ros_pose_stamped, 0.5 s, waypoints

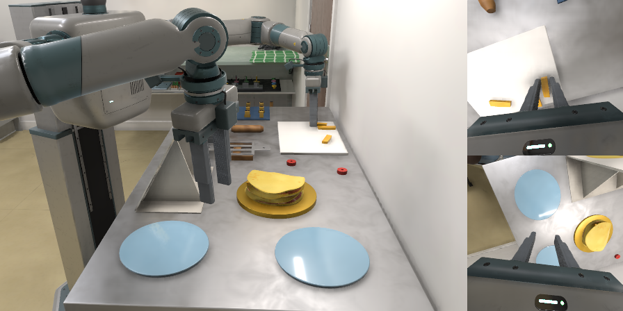R 600 -312 150, 0 11 -99, 0 99 11, 50. L 552 448 23, 5 1 -100, -24 97 0, 27. Camera 913 -831 478, -43 81 -41, 89 46 -2
right_pose: {position: {x: 0.6000, y: -0.3120, z: 0.1500}, orientation: {x: 0.001, y: 0.999, z: 0.054, w: 0.002}}
right_gripper: {position: 0.0501}
left_pose: {position: {x: 0.5518, y: 0.4484, z: 0.0228}, orientation: {x: -0.123, y: 0.992, z: 0.003, w: 0.027}}
left_gripper: {position: 0.0266}

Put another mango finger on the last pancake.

right_pose: {position: {x: 0.5998, y: -0.3121, z: 0.1500}, orientation: {x: 0.001, y: 0.999, z: 0.054, w: 0.001}}
left_pose: {position: {x: 0.5519, y: 0.4480, z: 0.0227}, orientation: {x: -0.122, y: 0.992, z: 0.003, w: 0.027}}
left_gripper: {position: 0.0226}
